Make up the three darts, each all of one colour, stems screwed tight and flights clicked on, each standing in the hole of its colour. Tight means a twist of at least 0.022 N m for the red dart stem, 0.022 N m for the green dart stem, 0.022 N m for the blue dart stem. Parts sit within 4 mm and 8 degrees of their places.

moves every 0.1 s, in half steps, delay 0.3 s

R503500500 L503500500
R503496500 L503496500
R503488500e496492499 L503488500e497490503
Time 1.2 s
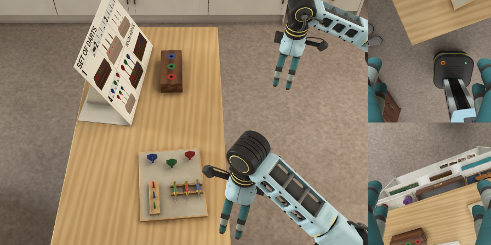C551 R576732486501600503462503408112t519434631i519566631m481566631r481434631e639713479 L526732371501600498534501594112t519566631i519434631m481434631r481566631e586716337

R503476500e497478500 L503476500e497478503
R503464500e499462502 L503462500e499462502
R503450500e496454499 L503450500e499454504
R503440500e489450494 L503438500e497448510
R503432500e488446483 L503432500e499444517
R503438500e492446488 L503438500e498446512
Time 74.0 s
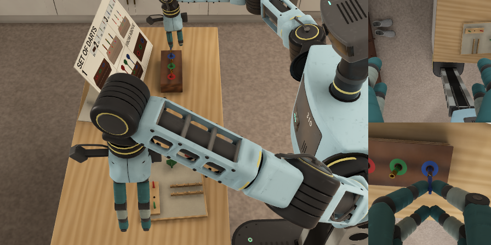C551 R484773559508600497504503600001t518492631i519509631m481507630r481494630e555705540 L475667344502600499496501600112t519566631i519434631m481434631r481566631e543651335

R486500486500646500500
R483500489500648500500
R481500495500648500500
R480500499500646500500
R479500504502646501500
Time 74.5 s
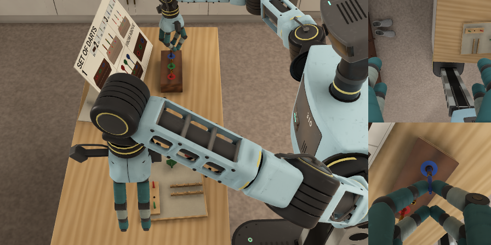C551 R480773560500600491595503532001t518492631i519509631m481507630r481494630e555706540 L475667344502600499496501600112t519566631i519434631m481434631r481566631e543651335

R482500509502646501500
R486500512500646503500e499494502
R490500515500646503500
R493500518500646503500
R497500520500646500500
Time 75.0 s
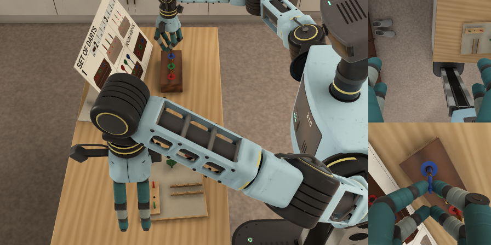C551 R479773563493600496578503438001t518492631i519509631m481507630r481494630e555706540 L475667344502600499496501600112t519566631i519434631m481434631r481566631e543651335

R501500521500646500500
R505500519500646500500
R511500519502646501500
R515500517502646501500
R518500512502646501500
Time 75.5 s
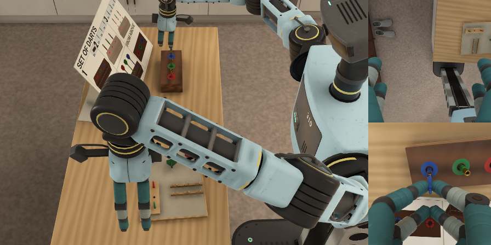C551 R482773565493600505470503405001t518492631i519509631m481507630r481494630e555705540 L475667344502600499496501600112t519566631i519434631m481434631r481566631e543651335

R519500508502638501500
R515500504502598501500
hold
R503500500500516500500
hold
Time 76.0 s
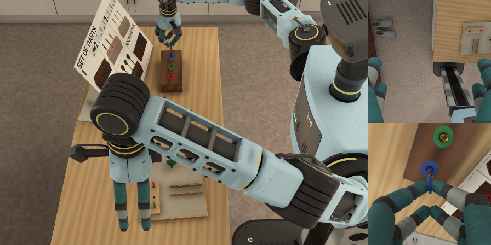C551 R485773564501600509404503472001t518492631i519509631m481507630r481494630e555706540 L475667344502600499496501600112t519566631i519434631m481434631r481566631e543651335

hold
hold
Rt500504499i500494498m500497499r500503499
Rt500501500i500498500m500499500r500501500
Rt500499500i500501500m500501500r500499500
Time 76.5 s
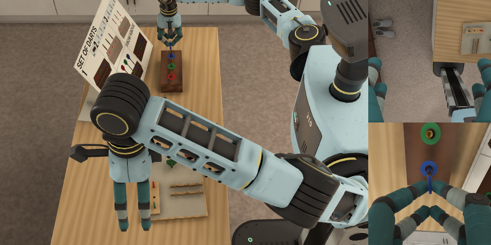C551 R485773564503600509400503495002t518492631i519509631m481507630r481494630e554706540 L475667344502600499496501600112t519566631i519434631m481434631r481566631e543651335

Rt500497500i500503500m500503500r500497500
Rt500496500i500505500m500504500r500495500
Rr500496500
Rt500498500i500502500m500503500r500497500
Rm500503500r500498500
R503496497500492500500t500499500r500498501
R495494496500454500500t500499500
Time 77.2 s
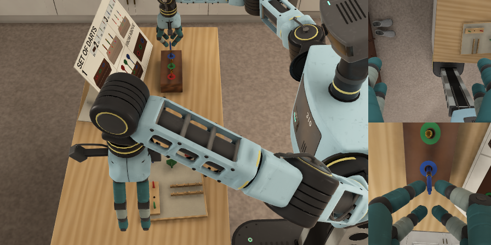C551 R485773564503600509400503494011t518487631i519514632m481511630r481489630e554706540 L475667344502600499496501600112t519566631i519434631m481434631r481566631e543651335

R488490493500408500500m500501501
R483490489500374500500r500499500
R484490485500362500500e498494499
R487492482500360500500i500500499e496492499
R492494478500360500500
R496496476500358500500
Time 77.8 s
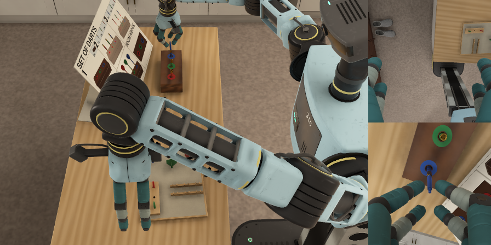C551 R484772565499600509412503453012t518486631i519514632m481514631r481487631e555706540 L475667344502600499496501600112t519566631i519434631m481434631r481566631e543651335

R500498477500358500500
R505498478500358500500
R508498481499360502500
R512498482499360502500
R517498483500358500500
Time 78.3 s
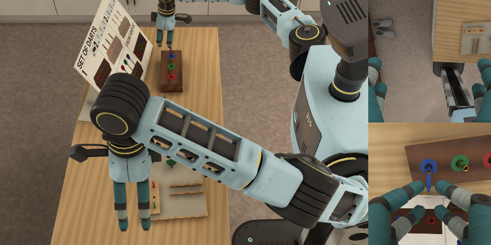C551 R480771565492600503498503400012t518486631i519514631m481514631r481486631e555705540 L475667344502600499496501600112t519566631i519434631m481434631r481566631e543651335

R520498485500358500500
R522496489500358500500
R522498495500360500500
R524498499500360500500
R523498503500360500500
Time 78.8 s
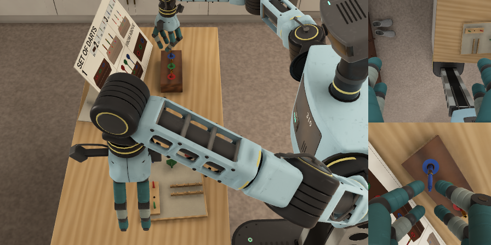C551 R478771562493600494586503450012t518486631i519514631m481514631r481486631e555705540 L475667344502600499496501600112t519566631i519434631m481434631r481566631e543651335

R521498506500358500500
R518498509500358500500e493492499
R516498513500358500500e494494498
R512498517500360500500
R508498519500360500500
